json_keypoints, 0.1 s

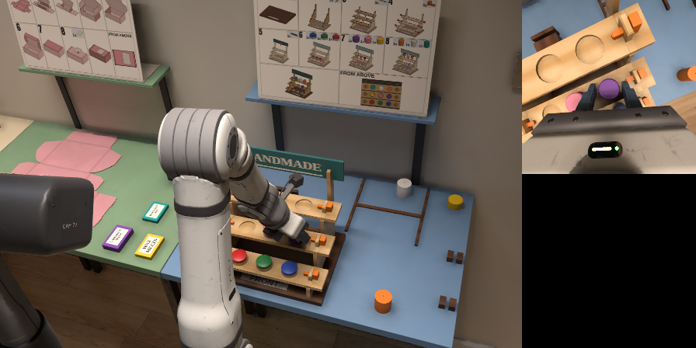R 461 -160 127, 34 -32 -88, -69 -72 0, 47. Base. Camera -417 -141 1090, 75 4 -66, -4 -99 -11
{"arm": {"points": [420.4, -121.9, 233.1, 484.1, -136.3, 127.0, 438.1, -184.6, 126.9]}, "base": [0.0, 0.0, 0.000]}

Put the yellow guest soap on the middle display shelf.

{"arm": {"points": [420.1, -122.6, 247.8, 485.8, -135.1, 141.8, 436.2, -187.1, 141.6]}}
